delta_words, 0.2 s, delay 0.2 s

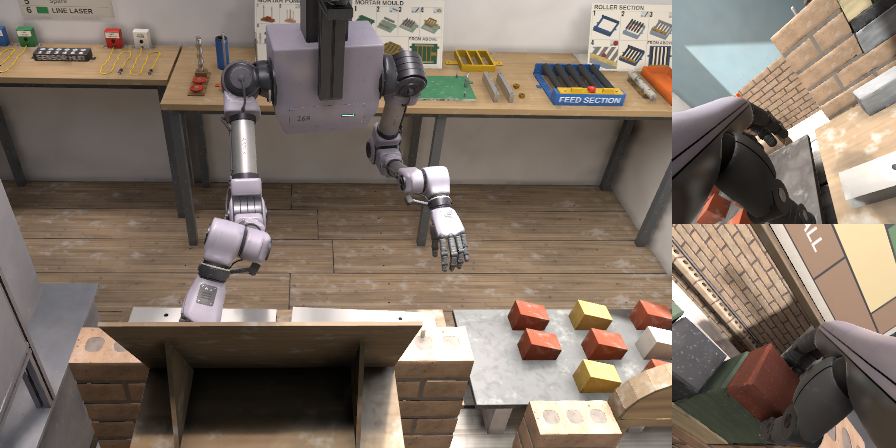R -246 986 821, -34 94 -8, 5 -7 -100, 50, tips 14 12 124, 23 76 125, 5 77 125, -14 78 122, -33 71 110. L 326 1105 1226, 7 94 -33, -18 34 92, 85, tips 15 3 125, 25 -97 126, 5 -97 126, -15 -97 122, -38 -94 107. Base. Camera 1297, 2 63 78, 100 -3 0

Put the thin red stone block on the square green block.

R left 1 tipaway 0 close 12t500499500i500500500m500500500r500500500l500500500 L left 17 down 8 near 29 tipaway 1 cw 2 tipleft 3 close 1t500500500m500500500r500500500l500498500 B500500500
